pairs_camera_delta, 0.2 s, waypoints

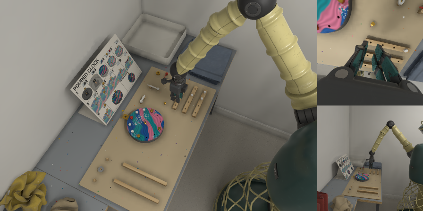R 98 -47 1445, 1 51 86, 49 -75 44, 22. Base. Camera 1336, -1 -51 -86

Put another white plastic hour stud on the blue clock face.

position x=+44 y=-28 z=+16 rotation rx=-0.1 ry=-0.8 rz=-1.8 | base forward=+0 left=+0 turn_left=+0.0
